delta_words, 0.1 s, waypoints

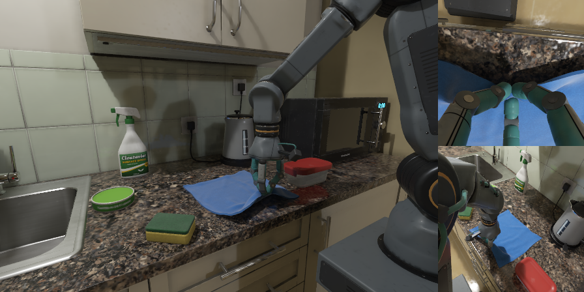R 124 247 539, 0 100 -1, -100 0 -7, 3, tips 0 -8 148, 7 5 147, -10 7 145. Camera 297, 0 22 97, 100 2 0

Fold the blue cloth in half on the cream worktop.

R left 12 up 22 away 17 tipaway 0 open 32t500530479i466479468m530482474
